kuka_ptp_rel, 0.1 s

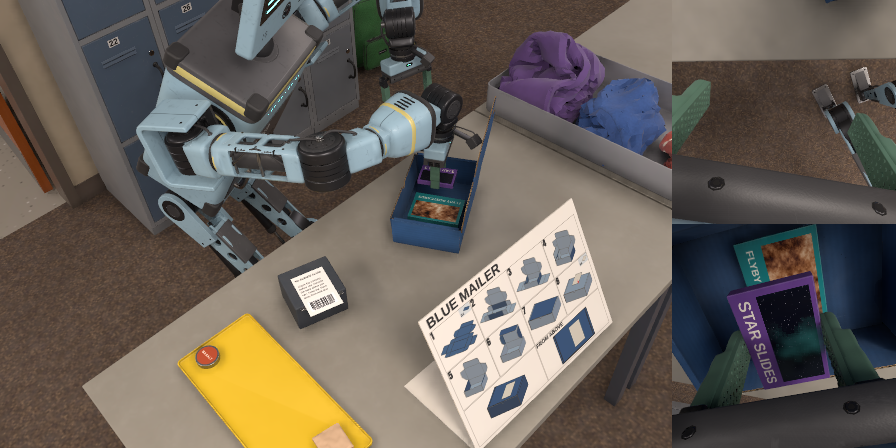R joints 129 7 -98 73 -78 86 -119, 557 4 125, -1 1 -100, 6 -100 -1, 55. L joints 151 55 -109 130 -77 78 -147, 412 213 171, 11 -8 -99, -62 -78 0, 110. Torso joints 366. Base. Camera 881 -1136 1188, -33 61 -72, 92 39 -9

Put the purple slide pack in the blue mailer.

R: PTP_REL {A1 0.09, A2 0.08, A3 0.05, A4 0.21, A5 -0.11, A6 -0.15, A7 0.12}
R: GRIP(45.2)
